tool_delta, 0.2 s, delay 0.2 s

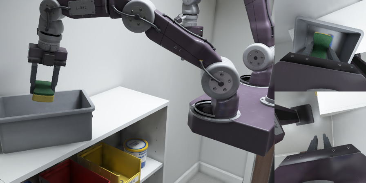R 230 316 1331, 0 100 0, -82 0 57, 22. L -298 336 924, -22 98 3, 91 19 36, 51. Camera 499, 1 34 94, 100 -3 0

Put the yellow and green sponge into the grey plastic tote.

R500500500500500500500 L502501499500500500498
